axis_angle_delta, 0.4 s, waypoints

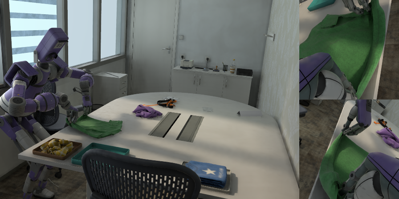R 379 -75 57, 0 0 -100, 26 97 0, 0, tips 13 40 124, 26 46 124, 4 52 126, -13 47 122. L 355 164 47, -15 15 -98, -69 70 21, 0, tips 17 -41 126, 19 -53 126, 5 -49 127, -12 -47 122. Base. Camera 1460 -1847 782, -27 93 -26, 95 29 6

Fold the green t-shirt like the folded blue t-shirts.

right position: 0.0 0.0 0.0; thumb: 0.5 2.3 -1.0; index: -0.6 -1.1 -0.5; middle: 0.1 -0.9 -0.5; ring: 0.0 0.0 0.0
left thumb: 0.1 -2.9 -1.2; index: 0.1 1.7 -0.7; middle: 0.0 0.9 -0.5; ring: 0.0 0.0 0.0
